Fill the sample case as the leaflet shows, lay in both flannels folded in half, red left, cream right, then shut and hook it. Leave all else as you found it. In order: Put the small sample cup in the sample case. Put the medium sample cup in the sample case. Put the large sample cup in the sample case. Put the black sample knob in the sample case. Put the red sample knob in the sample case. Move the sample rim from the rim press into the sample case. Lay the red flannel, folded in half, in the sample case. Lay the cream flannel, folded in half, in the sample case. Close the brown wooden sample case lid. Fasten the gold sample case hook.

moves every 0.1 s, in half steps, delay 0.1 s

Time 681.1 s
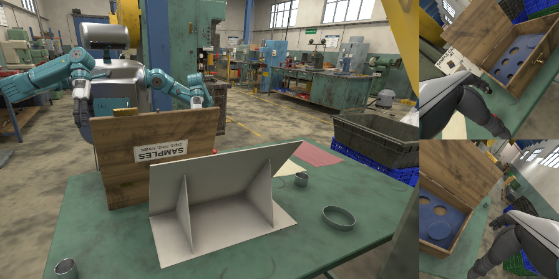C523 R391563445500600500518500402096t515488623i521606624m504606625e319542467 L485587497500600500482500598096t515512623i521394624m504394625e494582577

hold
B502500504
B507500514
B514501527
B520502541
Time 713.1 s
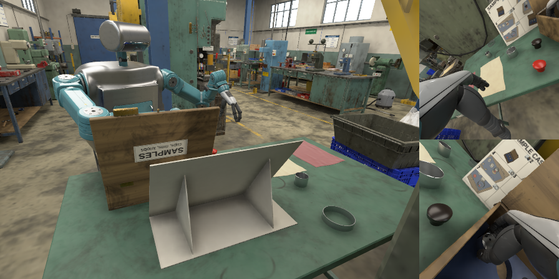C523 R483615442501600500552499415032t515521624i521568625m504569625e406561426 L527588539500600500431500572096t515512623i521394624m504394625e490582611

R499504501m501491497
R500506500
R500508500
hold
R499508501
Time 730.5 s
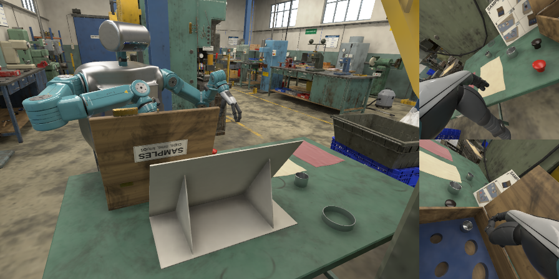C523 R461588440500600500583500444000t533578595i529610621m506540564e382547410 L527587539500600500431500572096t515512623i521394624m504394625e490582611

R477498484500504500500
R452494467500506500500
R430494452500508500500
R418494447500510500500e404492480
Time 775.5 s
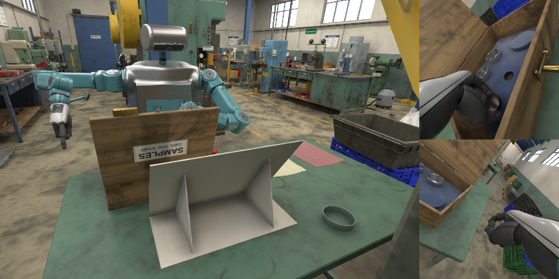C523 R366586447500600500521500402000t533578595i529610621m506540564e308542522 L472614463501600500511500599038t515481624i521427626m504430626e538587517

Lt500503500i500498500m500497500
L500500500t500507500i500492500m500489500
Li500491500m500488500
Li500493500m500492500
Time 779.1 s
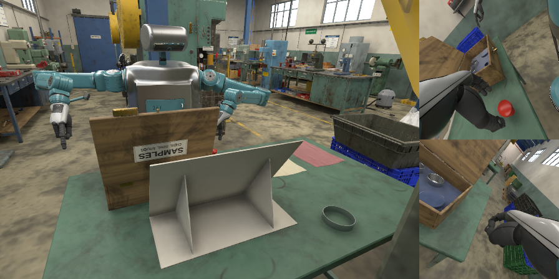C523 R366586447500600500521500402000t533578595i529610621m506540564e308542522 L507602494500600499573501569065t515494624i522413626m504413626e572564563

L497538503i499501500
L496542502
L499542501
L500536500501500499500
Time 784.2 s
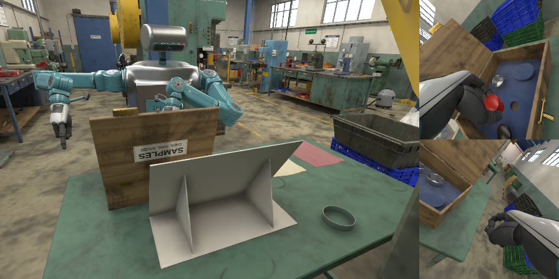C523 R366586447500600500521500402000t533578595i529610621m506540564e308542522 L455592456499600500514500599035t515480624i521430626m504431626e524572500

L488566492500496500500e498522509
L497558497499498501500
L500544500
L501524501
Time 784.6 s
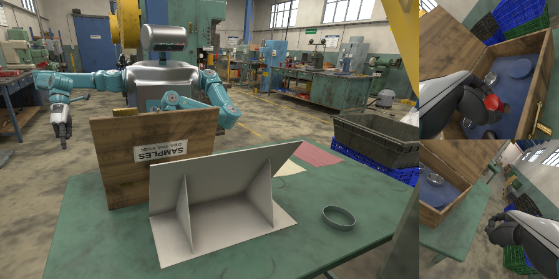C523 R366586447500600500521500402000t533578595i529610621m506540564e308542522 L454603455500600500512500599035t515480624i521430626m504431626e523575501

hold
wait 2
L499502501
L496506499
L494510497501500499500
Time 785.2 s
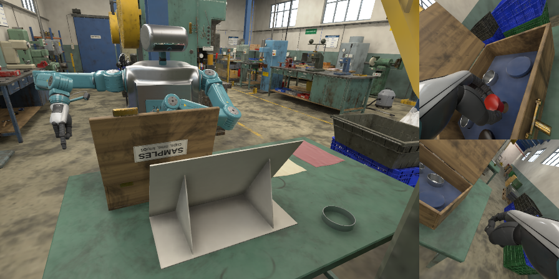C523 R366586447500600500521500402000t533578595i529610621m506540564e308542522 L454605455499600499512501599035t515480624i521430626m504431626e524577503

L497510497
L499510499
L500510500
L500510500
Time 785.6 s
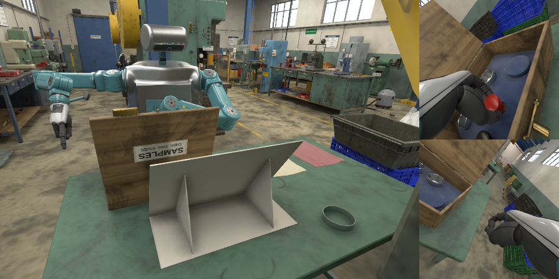C523 R366586447500600500521500402000t533578595i529610621m506540564e308542522 L453608455500600500512500599035t515480624i521430626m504431626e523578503

L500508500
L500508500t503480496i500512497
L500508500
L500510500
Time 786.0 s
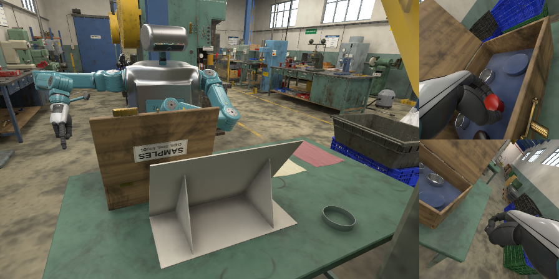C523 R366586447500600500521500402000t533578595i529610621m506540564e308542522 L453610455500600500512500599035t515480624i521430626m504431626e523579503

L500510500
L500510500
L500500500
hold
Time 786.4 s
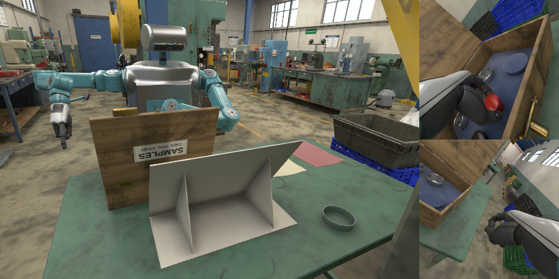C523 R366586447500600499521500402000t533578595i529610621m506540564e308542522 L453611455500600500512500599034t516480624i522431626m504431626e523579504

hold
hold
hold
hold
hold
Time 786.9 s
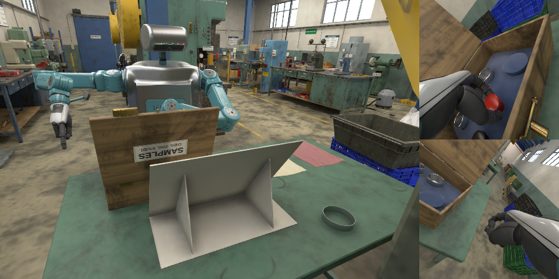C523 R366586447500600500521500402000t533578595i529610621m506540564e308542522 L453610455500600500512500599034t516480625i522431626m504431626e523579503

L499498499
L498498496
hold
L500504497t500480495m499507497
L500508500
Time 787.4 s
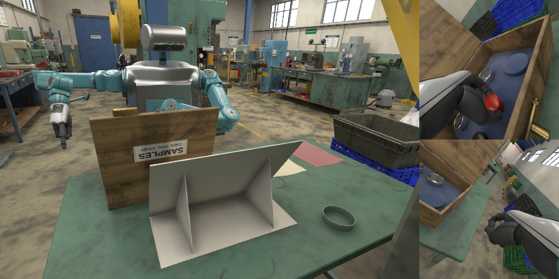C523 R366586447500600500521500402000t533578595i529610621m506540564e308542522 L453610454500600500512500599034t516480625i522431626m504431626e523579503

L500510503
L501510501
L500510500
L500510500
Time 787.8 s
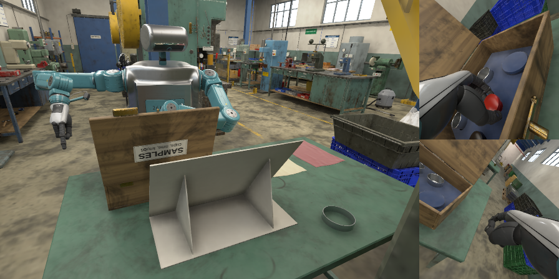C523 R366586447500600500521500402000t533578595i529610621m506540564e308542522 L453613455500600500512500599034t515480624i522431626m503431625e523580504

L499510499
L499508499
L499508501
L499508501
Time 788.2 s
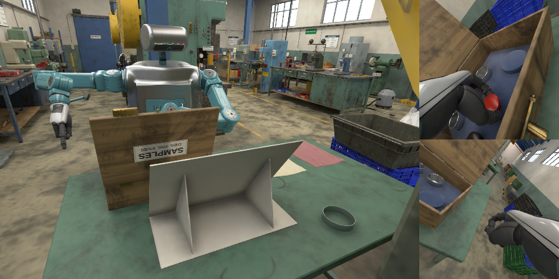C523 R366586447500600500521500402000t533578595i529610621m506540564e308542522 L452614454500600500512500599034t515480624i522431626m503431625e523581504

L500508500
L500508500
hold
L500500500
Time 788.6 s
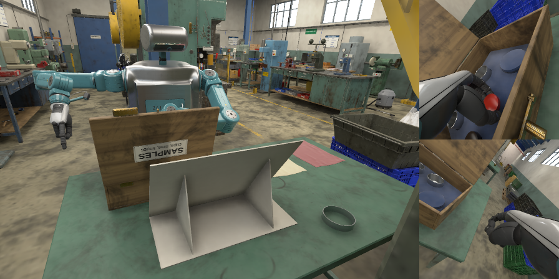C523 R366586447500600499521500402000t533578595i529610621m506540564e308542522 L452616455500600500512500599031t514479624i522432625m503433625e523582505

Lt503481496m501504499
hold
hold
hold
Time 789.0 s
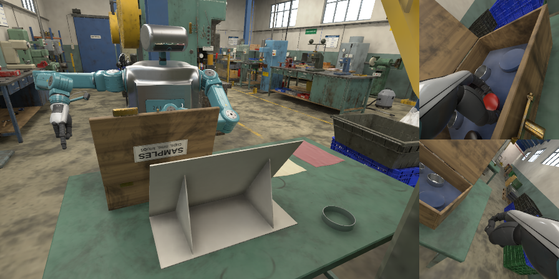C523 R366586447500600500521500402000t533578595i529610621m506540564e308542522 L452615455500600500512500599031t515479624i522432625m504433625e523581505

hold
L500498497499500501500t502486497i499507498m500503499
Lt501496500i500502500m500501500
Lt500501500i500499500m500499500
Lt500501500i500499500m500498500
Lt500501500i500498500m500497500
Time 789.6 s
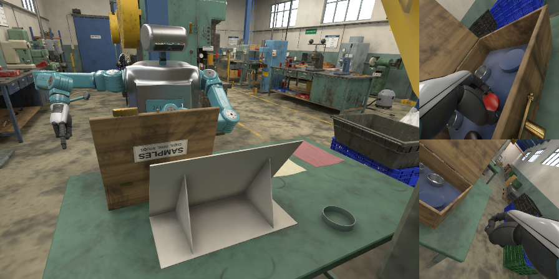C523 R366586447500600500521500402000t533578595i529610621m506540564e308542522 L452615455500600500512500599035t514482624i522431625m504432625e523582505

Lt500501500i500497500m500497500
Lt500505500i500491500m500492500
Lt501511500i500488500m500488500
Lt501508500
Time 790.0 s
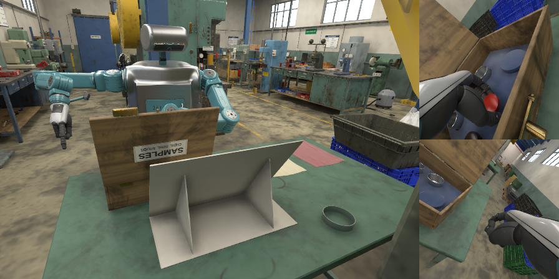C523 R366586447500600500521500402000t533578595i529610621m506540564e308542522 L452615454500600500512500599043t514484624i522425625m504427625e523581505

Lt501503500
Lm501497500
Lt500498500
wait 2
L499472499
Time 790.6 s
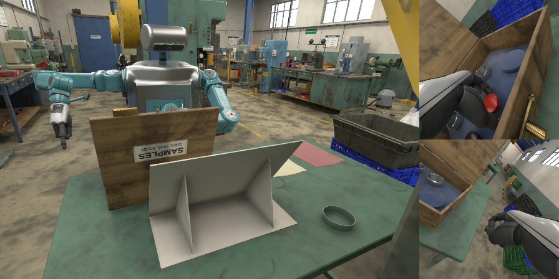C523 R366586447500600500521500402000t533578595i529610621m506540564e308542522 L452615454500600500512500599056t515489624i522418625m504418625e523581505

L499440499500498500500
L501418501
L509410502500496500500t500501500i499498500m500499500e500452476
L526412504500492500500e520434478
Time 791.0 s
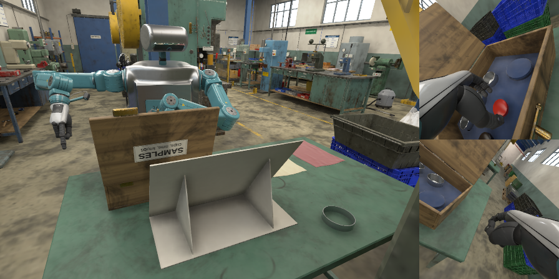C523 R366586447500600500521500402000t533578595i529610621m506540564e308542522 L453600455499600500510500599056t515489624i522417625m504417625e522574501

L547422508501490499500t500503500i500497500m500497500e535438488
L571448508501488499500t500504500i500496500m500496500e550466508
L587474509500486500500t500503500i500498500m500498500e561488526
L597488510500486500500t500505500i500496500m500495500
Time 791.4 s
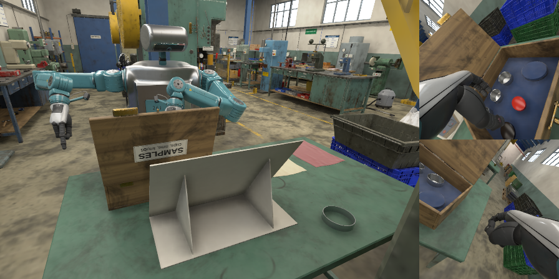C523 R366586447500600500521500402000t533578595i529610621m506540564e308542522 L464588456500600500503500600062t515492624i521414625m504414625e529566500

L601492511501488499500t500503500i500498500m500498500
L601496511501490499500t500506500i500495500m500494500
L601498508500490500500t500502500i500498500m500498500
L601498505500490500500t500505500i500495500m500494500
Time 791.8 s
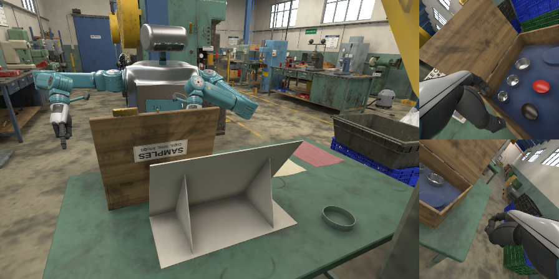C523 R366586447500600500521500402000t533578595i529610621m506540564e308542522 L486587458500600499494501600071t515496624i521410626m504410625e544566509

L599498501501490499500t500502500i500498500m500498500
L598498503501490499500t500506500i500494500m500494500
L601500505500490500500t500503500i500498500m500498500e553484564
L602500507500490500500t500505500i500495500m500496500
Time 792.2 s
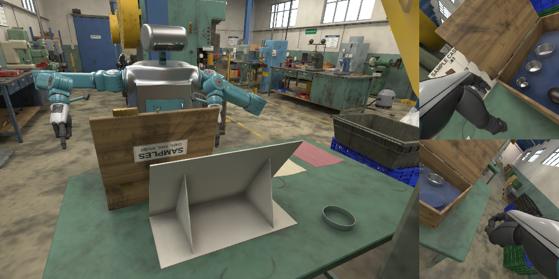C523 R366586447500600500521500402000t533578595i529610621m506540564e308542522 L507586458500600500487500599080t515501624i521405626m504405625e557565522

L602498504500490500500
L601502502500490500500t500503500i500497500m500497500
L602504501500492500500t500502500i500498500m500497500
L600504500500492500500t500502500
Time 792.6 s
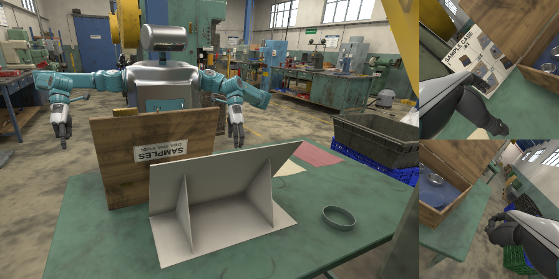C523 R366586447500600500521500402000t533578595i529610621m506540564e308542522 L529587459500600500480500598088t515505624i521401626m504402625e566562535

L598504500500490500500t500502500i500498500m500497500
L598504497500490500500
L599504495500490500500t500502500i500498500m500498500
L600506497499490499500
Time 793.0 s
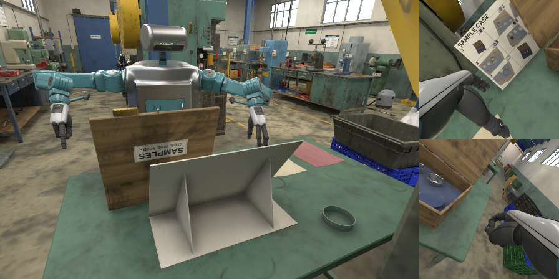C523 R366586447500600500521500402000t533578595i529610621m506540564e308542522 L550587458499600500473500596093t515507624i521399626m504399625e570560545

L600510497500492497500t500502500i500498500m500498500e508486524
L600510497501492499500
L600508494500490500500t500502499i500499499m500497500
L600508491499490499500m500498500
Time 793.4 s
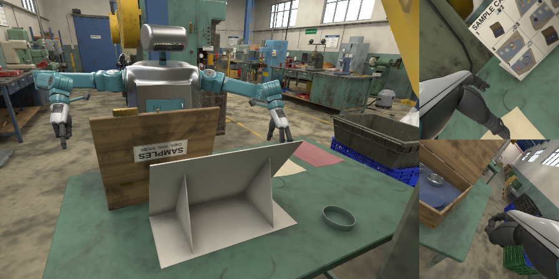C523 R366586447500600499521500402000t533578595i529610621m506540564e308542522 L571589457500600501467499595096t515510624i521398626m504397625e572557550

L600510488499490499500i500496499m500498500
L598512487499490499500
L596514487499492499500t500501500m500498500
L586514489499492499500
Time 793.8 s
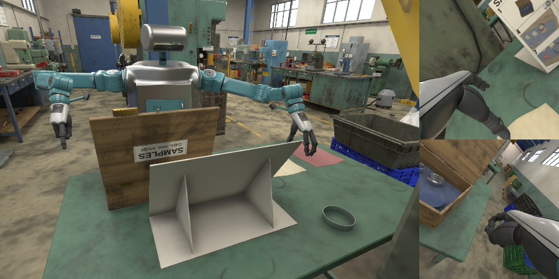C523 R366586447500600500521500402000t533578595i529610621m506540564e308542522 L592592455499600500461500592096t515511623i521397625m504395625e571557547

L573510491500492497500i500498499
L561508493501494499500
L546506494
L527504495499498499500
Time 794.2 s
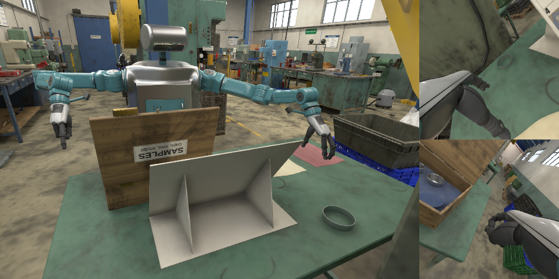C523 R366586447500600500521500402000t533578595i529610621m506540564e308542522 L608594453499600500457499590096t515512623i521398626m504394625e568557537

hold
hold
hold
B500501499
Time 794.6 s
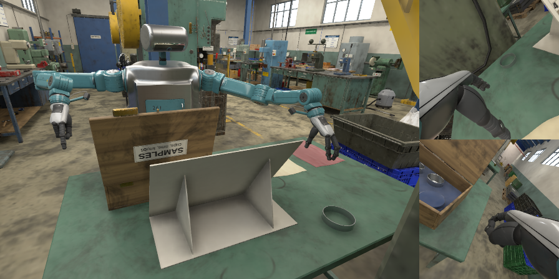C523 R366586447500600500521500402000t533578595i529610621m506540564e308542522 L609594452500600500456500590096t515512623i521399626m504394625e568557537

B502508491
B507521476
B512535459
B515546447
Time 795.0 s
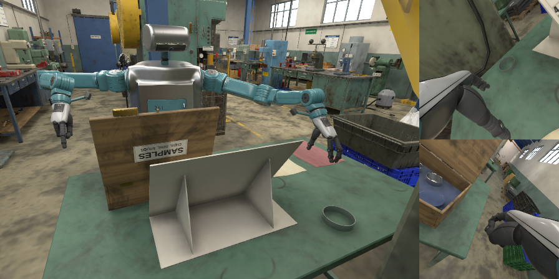C523 R366586450500600499516499401000t533578595i529610621m506540564e311542526 L609594443500600500461501592096t515512623i521399626m504394625e571557532

B517552440
B517552440
B516547445
B513538456
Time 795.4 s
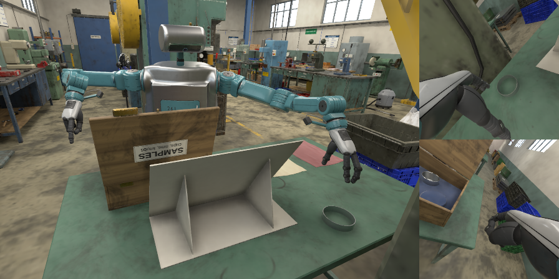C523 R369586462500600499498499400000t533578595i529610621m506540564e328542545 L608594411500600500478500597096t515512623i521399626m504394625e585557507

B508526470
B503511487
hold
hold
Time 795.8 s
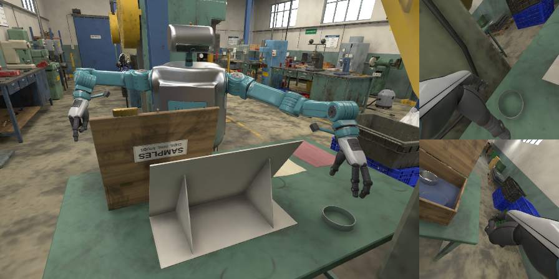C523 R372586466500600500491500400000t533578595i529610621m506540564e339542555 L605594398500600500485500599096t515512623i521399626m504394625e591557491

hold
hold
hold
hold
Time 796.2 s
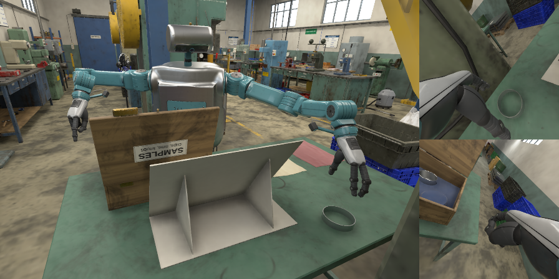C523 R371586466500600500491500400000t533578595i529610621m506540564e338542554 L605594398500600500485500599096t515512623i521399626m504394625e591557492

L499512489
L497526476
L494540468
L496546466
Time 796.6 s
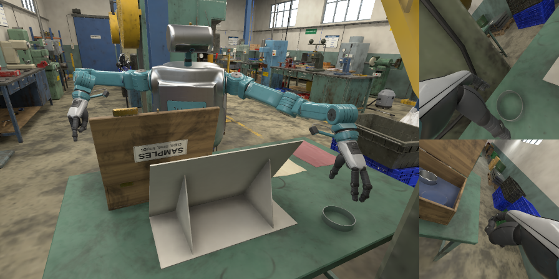C523 R371586466500600500491500400000t533578595i529610621m506540564e338542554 L605598395499600500485500599096t515512623i521399626m504394625e588557489

L497552473
L496554483
L498550490
L498544496
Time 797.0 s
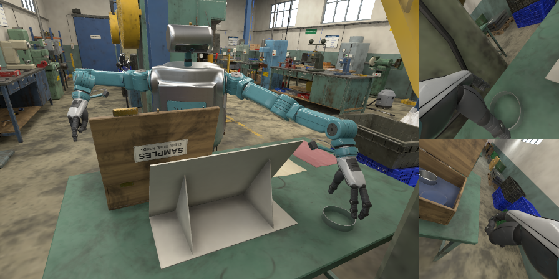C523 R371586466500600500491500400000t533578595i529610621m506540564e338542554 L604610390500600500485500599096t515512623i521399626m504394625e579559481

L499534499
L501526501
L500516500
L500506500
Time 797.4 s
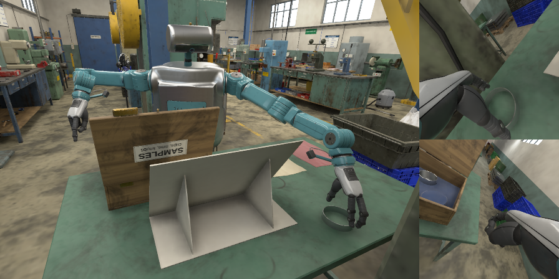C523 R371586466500600500491500400000t533578595i529610621m506540564e338542554 L604616390500600500485500599096t515512623i521399626m504394625e577561480

hold
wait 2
L500504500500502500500
L500508500
L499510499
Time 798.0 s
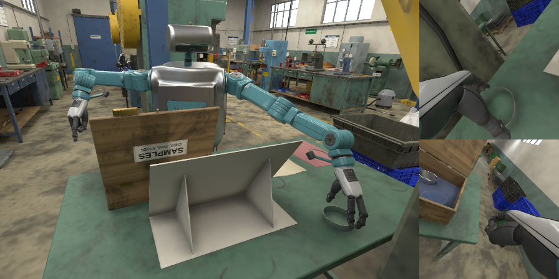C523 R371586466500600500491500400000t533578595i529610621m506540564e338542554 L604616390500600500485500599096t515512623i521399626m504394625e577561480

L500510500
L499510501
L499512501
L500512500
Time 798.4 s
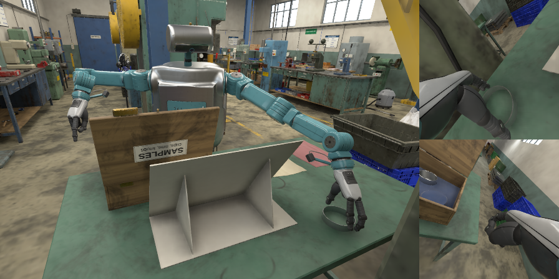C523 R371586466500600500491500400000t533578595i529610621m506540564e338542554 L604618390500600500486500599096t515512623i521399626m504394625e576562480

L500510500
L500508500i500495498
L500508500
Li500494498
